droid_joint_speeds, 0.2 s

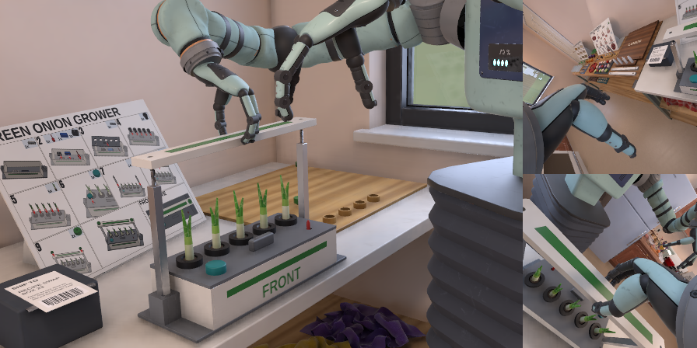R joints 58 55 -39 87 -107 117 67, 446 -207 251, 0 2 -100, -45 89 1, 39, tips 13 12 105, 20 63 106, 5 63 106. L joints 71 48 -43 119 103 -131 119, 458 115 334, 0 0 -100, -100 0 0, 81, tips 13 10 103, 18 -89 104, 3 -90 105. Torso joints 359. Base. Camera 753 667 421, -36 -90 -25, -92 38 -5

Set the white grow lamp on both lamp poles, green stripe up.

[-0.07, -0.02, 0.03, 0.04, 0.00, -0.07, 0.02, 0.70, 0.000, 0.025, -0.005, 0.000, -0.010, -0.001, 0.000, -0.010, 0.000, 0.00, 0.00, 0.00, 0.00, 0.00, 0.00, 0.00, 0.00, 0.000, 0.000, 0.000, 0.000, 0.000, 0.000, 0.000, 0.000, 0.000, 0.000, 0.000, 0.000, 0.00]
